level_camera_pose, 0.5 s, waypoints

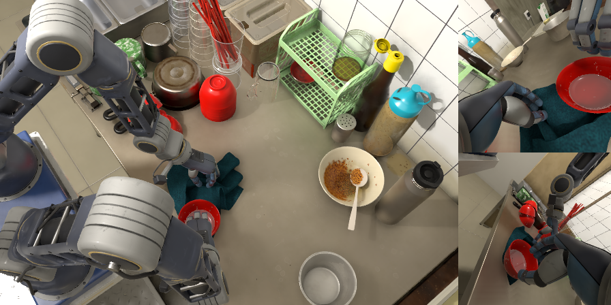R -71 990 271, -4 97 24, -14 -25 96, 36, tips 13 15 104, 18 64 105, 3 64 105, -10 65 102. L -59 1031 418, 1 98 -21, -100 0 -6, 9, tips 13 -28 105, 18 -50 105, 3 -50 105, -11 -50 102. Camera 1090, 1 90 44, 100 -1 0
R482748318496597524486475596036t500500500i500500500m500500500r500500500 L485758355501598479400500494009t500500500i500500500m500500500r500500500

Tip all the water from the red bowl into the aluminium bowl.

R482752318495595529486470594037 L485762354
